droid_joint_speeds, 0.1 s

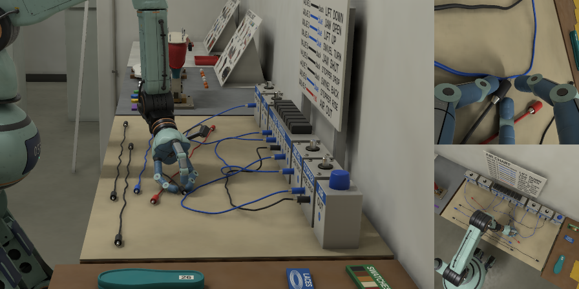R joints 1 52 118 74 -55 57, 430 -204 800, 24 -79 -56, -74 -52 42, 22, tips 0 -19 147, 17 9 147, -16 10 147. Torso joints 280. Base. Camera 401 -1763 1344, 7 96 -28, 100 -6 2

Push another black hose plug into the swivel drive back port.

[0.00, 0.04, -0.03, 0.00, 0.00, 0.01, 0.87, 0.000, 0.032, -0.017, -0.027, -0.008, -0.009, 0.029, -0.020, -0.010, 0.000, 0.000, 0.000, 0.00]
